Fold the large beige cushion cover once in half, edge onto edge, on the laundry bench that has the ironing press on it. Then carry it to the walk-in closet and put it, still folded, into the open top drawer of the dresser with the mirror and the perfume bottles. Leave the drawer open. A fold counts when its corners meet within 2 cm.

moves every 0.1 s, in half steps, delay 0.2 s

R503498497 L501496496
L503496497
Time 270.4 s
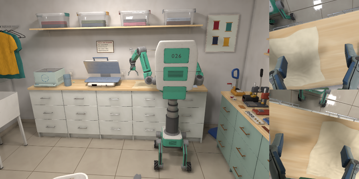C518 R605664886500600500401500511116e688606864 L491659900500600500401500511116e519564829

R501496498 L508496496 B500502500
R501496498 L511496498 B500504500
L514498496 B500506500
L517498495 B500508500
L520496497 B500510500
L523496495 B500512500
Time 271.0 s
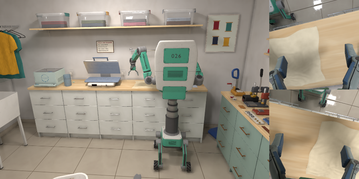C518 R603664886500600500401500511116e685606865 L492659899500600500401500511116e518564829

L525498494 B500513500
L530496494 B500514500
L532496494 B500514500
L534496495 B500515500
L536496494 B500516500
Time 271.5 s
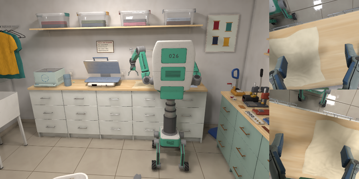C518 R597664887500600500401500511116e679606865 L491659899500600500401500511116e516563829

L536494494 B500516500
L532496492 B500516500
L532496494 B500516500
L532496494 B500515500
L530498494 B500513500
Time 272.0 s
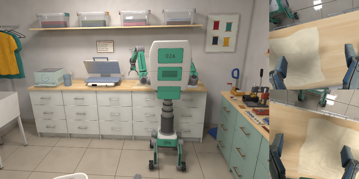C518 R589664888500600500401500511116e671606866 L492659899500600500401500511116e513562828

L527496495 B500512500
L527494495 B500511500
L523496495 B500510500
L517496495 B500508500
L514496496 B500506500
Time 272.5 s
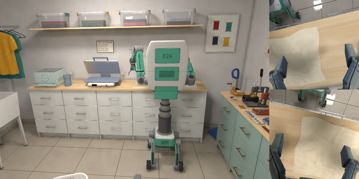C518 R581664889500600500401500511116e663606867 L492658899500600500401500511116e510561828

L511496498 B500504500
hold
L503496497
hold
hold
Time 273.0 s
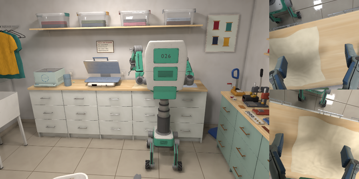C518 R578664889500600500401500511116e661606867 L492659900500600500401500511116e509561828

hold
hold
R503498503500506500497 L503498503500494500497
R506498508500514500491 L507500509500486500491
R509500518500522500500 L513502517500478500500
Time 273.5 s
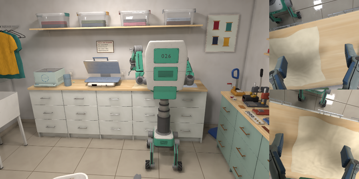C518 R579664889500600500401500511116e661606867 L492658900500600500401500510116e509561828

R512500526500530500484 L517502523500470500484
R512500527500534500500 L518502528500466500500
R513500530502536501494 L516504527500464500494
R511500529502536501500 L516504527502464501500
R512500527500534500493 L518504528502464501493
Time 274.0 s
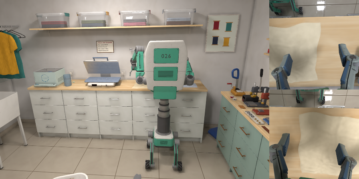C518 R581664895500600499406501533100e661606867 L495660905500600499401500488100e514563834

R512500527500534500500 L519504526500464500500
R513500528502536501494 L516504527500466500494
R513500528502536501500 L516504527502466501500
R512500527500534500493 L519504526502464501493
R512500527500534500500 L519504526500464500500
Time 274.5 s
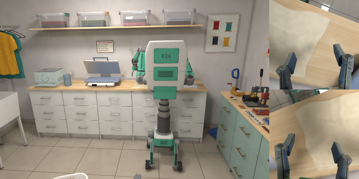C518 R584665904500600500424500565081e660606867 L499662914500600500412500453081e524568843

R513502530500536500494 L516504527500466500493
R513500530500536500500 L516504527500466500500
R512500527502534501493 L518504528500464500494
R512500527503534499500 L518504528502464501500
R511500529501536498494 L518504528502466501494
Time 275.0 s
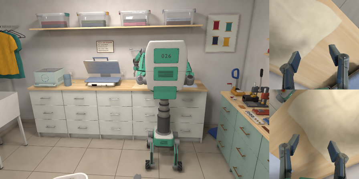C518 R586666913500600499450501587064e658607868 L504664922500600499433499426063e531573851

R511500529500536500500 L517504525500466500500
R513500528502534501493 L516504527500464500493
R513500528502534501500 L518504528502464501500
R512500527500534500494 L519504526502466501494e500520525
R512500527500534500500 L517504525502466501500e493518525
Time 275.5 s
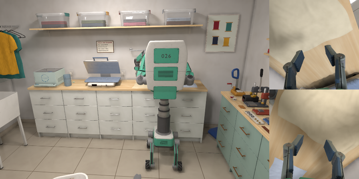C518 R589667922500600500481500598048e655609869 L508666931500600499462499408048e537580857

R510500525502532501500 L513502524501468498500e496520524
R509500518502524501500 L511500517500476500500e499518521
R506498508500514500500 L509500510500486500500
R504496501500506500500 L506498502502494501500
R503498499502502501503 L503496499502498501503
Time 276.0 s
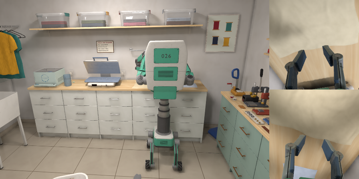C518 R591668929500600500509500600042e653611870 L511668937500600499488499401042e536583861

R503498497502500501503 L501496496500500500503
R501496496500500500503 L501496498500500500503
R501496498500500500496 L501496498500500500496
hold
hold
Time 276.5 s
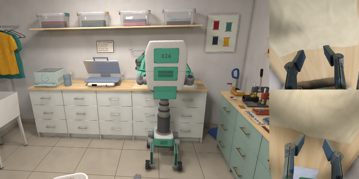C518 R591668929500600500511500599045e653611870 L511668938500600500490500401045e537583861

R503498497500500500505 L503496497500500500505
R501498496500500500515
R501496496
hold
hold
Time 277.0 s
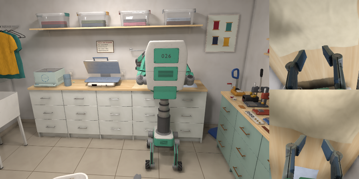C518 R591668929500600500510500599040e652611870 L511668937500600500490500400040e537583861

R503498497500500500485
hold
hold
hold
R501496496
R504494495 L504494495
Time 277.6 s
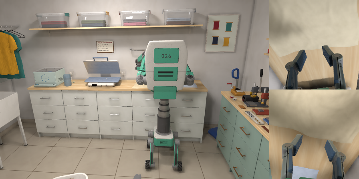C518 R592668929500600500510500599044e652611870 L511668937500600500490500401040e537583861

hold
hold
hold
R503514497 L498512499
R505534498 L493532502502502501500
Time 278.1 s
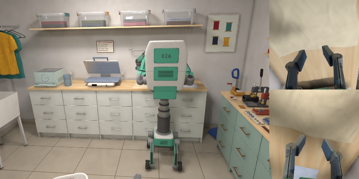C518 R592668929500600500510500599040e653610869 L512668937500600500490500401040e537583861

R506558502 L490556505
R508572503 L488572509
R508578501502500501500 L489578507
R508576501e500532513 L490574505
R504568499e494532511 L493566502
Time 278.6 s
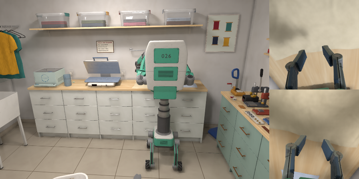C518 R593682930500600500510500599040e655617872 L509682939500600500489500401040e534589868

R501556498 L498556499
R503546497 L501546498
R503536497 L501534496
R503522497 L501520496
R501512496 L501510496
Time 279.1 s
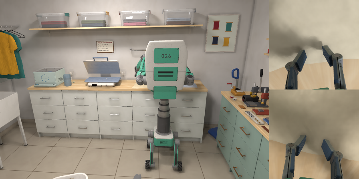C518 R593699930500600500510500599040e655624874 L508699940500600500489500401040e532596874

L503506497500502500500
L503506499
R501508498500502500491 L503506499500500500491
hold
R501508498498500499500
